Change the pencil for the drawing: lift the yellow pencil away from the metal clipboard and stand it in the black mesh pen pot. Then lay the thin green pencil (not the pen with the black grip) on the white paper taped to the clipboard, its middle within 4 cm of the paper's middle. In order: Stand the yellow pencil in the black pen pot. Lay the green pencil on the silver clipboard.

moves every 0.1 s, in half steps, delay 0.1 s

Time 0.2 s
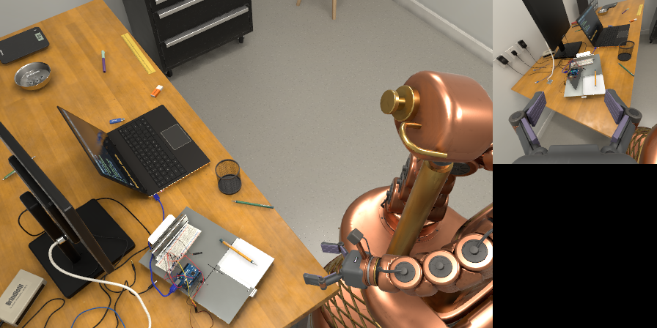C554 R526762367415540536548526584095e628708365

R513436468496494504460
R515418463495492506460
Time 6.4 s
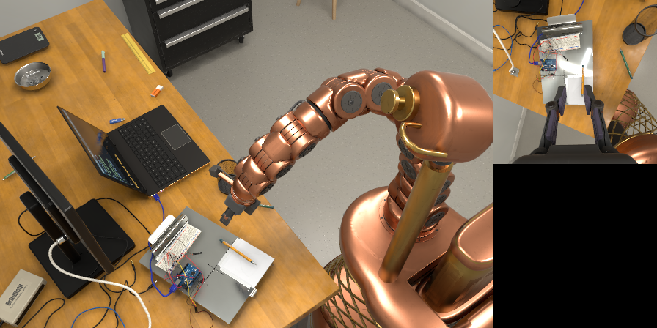C554 R474779410466594510558512581030e543689429

R482606513510504493500
R482602516508504494500
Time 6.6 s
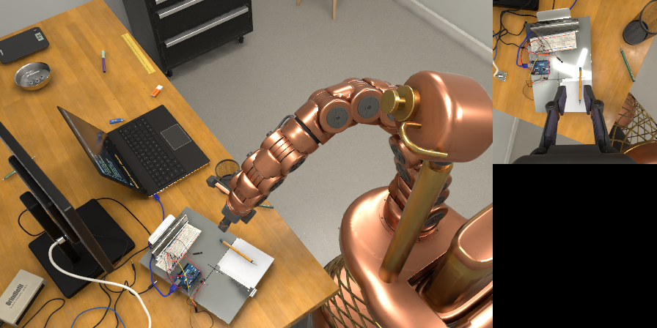C554 R472791411469594514559507580030e536694424

R486590512507504495500
R491572510506502497500
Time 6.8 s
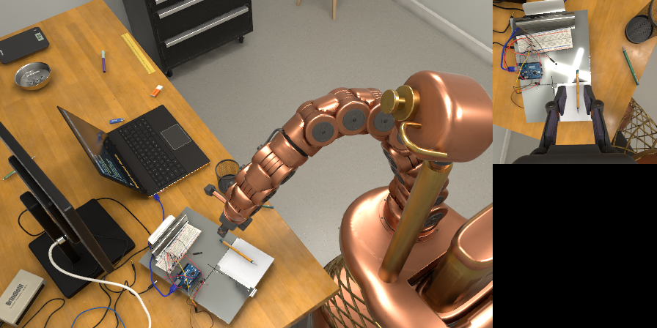C554 R470801413472594517561503579030e530700421

R493548507504500498500
R494526503503500500500
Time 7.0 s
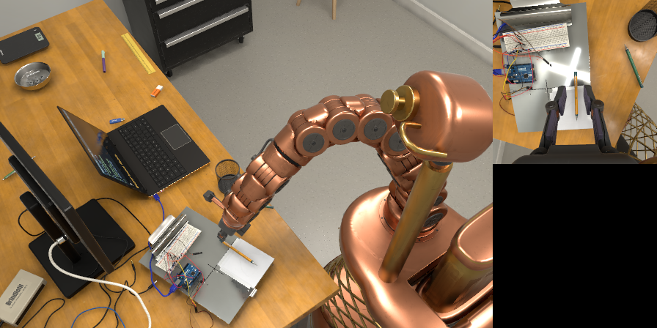C554 R470809414474595519561501579030e525704418

R499512501
R499506501
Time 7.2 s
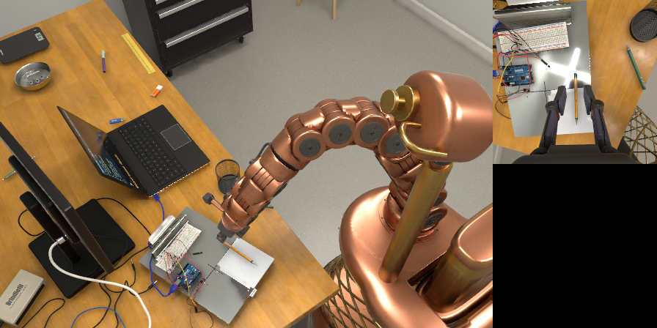C554 R469811414474594520561500579030e523706417

hold
R500500500
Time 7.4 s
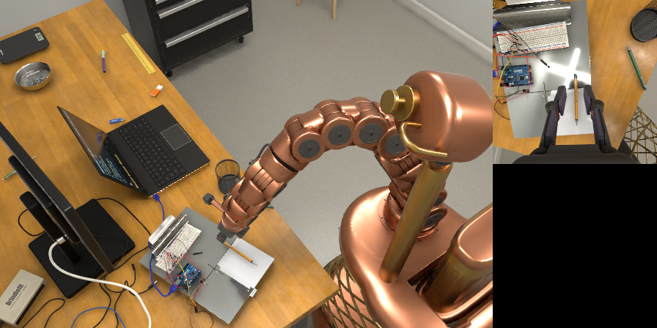C554 R469811414474594520561500579030e523707417

hold
R496516504500502500500
R489542512
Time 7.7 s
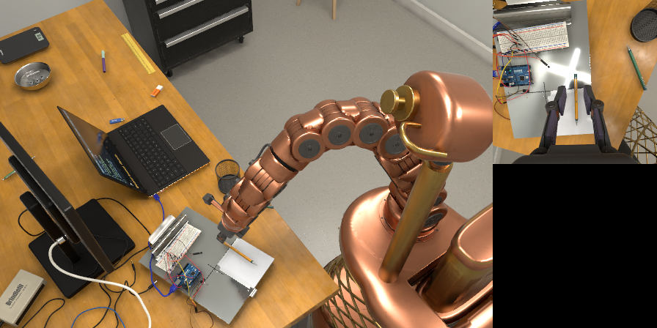C554 R469811414474594520561500579030e523707417

R482560516
R482560516e466544501
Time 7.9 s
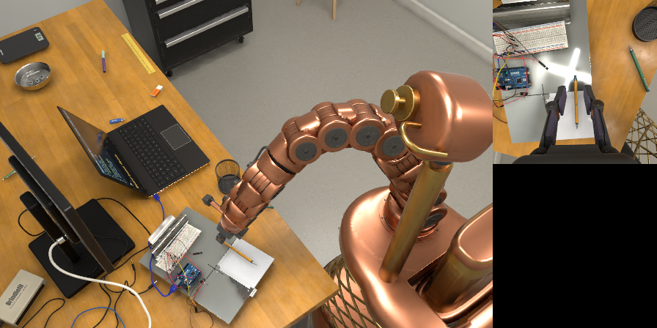C554 R468815415474594521562500578030e520710416

R485548513500502503500e475538501
R492534509
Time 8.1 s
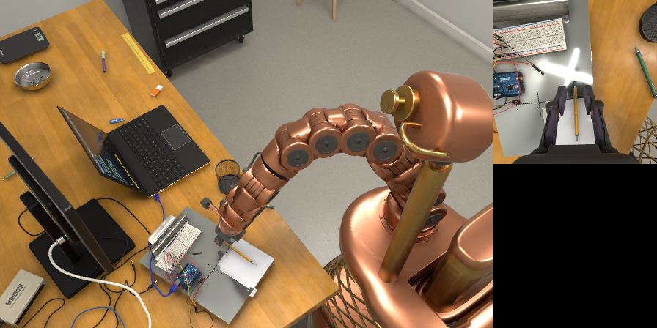C554 R466822417475595521562500578030e516715416

R496518504
R497508503
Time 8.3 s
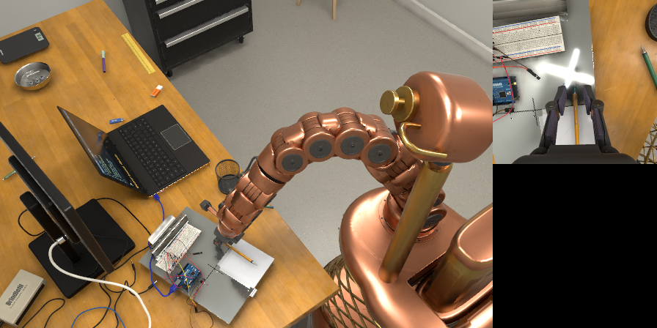C554 R465826418474594521563500578030e514718416

R497504500
hold
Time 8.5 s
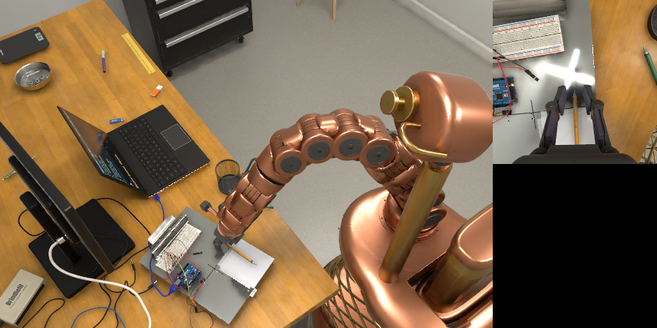C554 R464827419474594521563500578030e514719416

R500500500500500500470
hold
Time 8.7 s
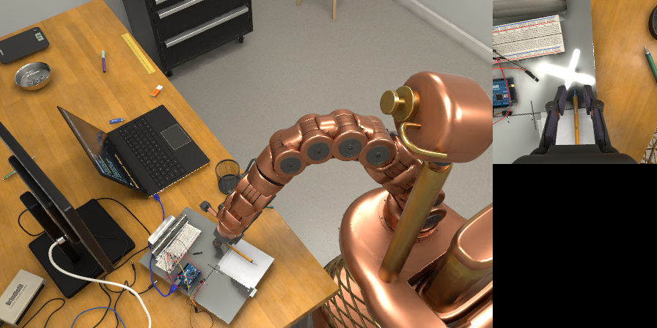C554 R464828418474594521563500578030e513719416

hold
hold
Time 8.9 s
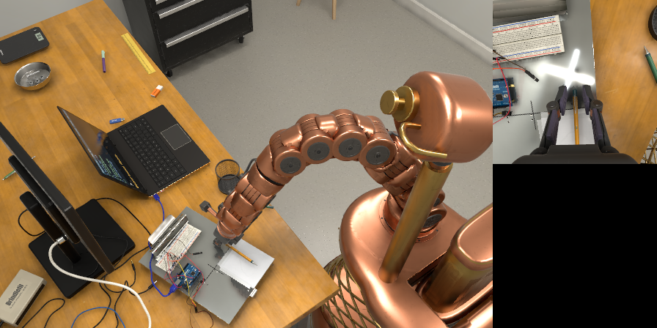C554 R464828419474594521563500578025e513719416

hold
hold
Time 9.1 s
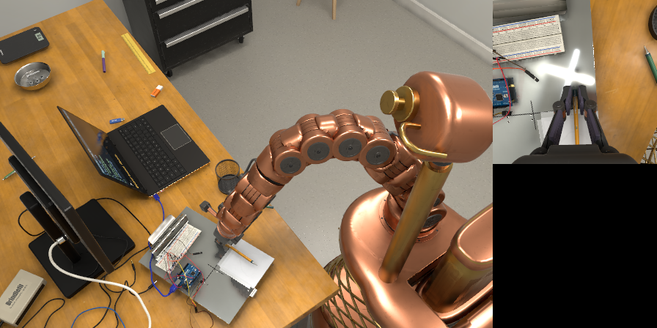C554 R464828419474594521563500578008e513719416

hold
hold
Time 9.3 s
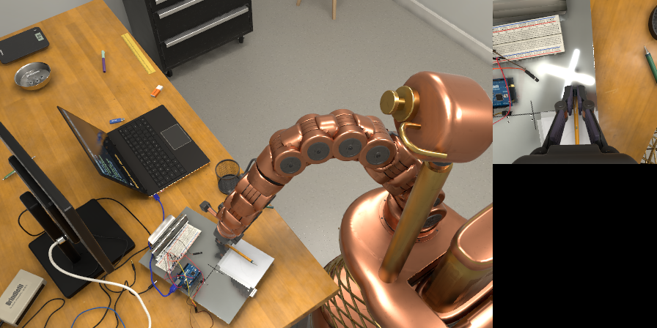C554 R464828419474594521563500578008e513719416

hold
hold
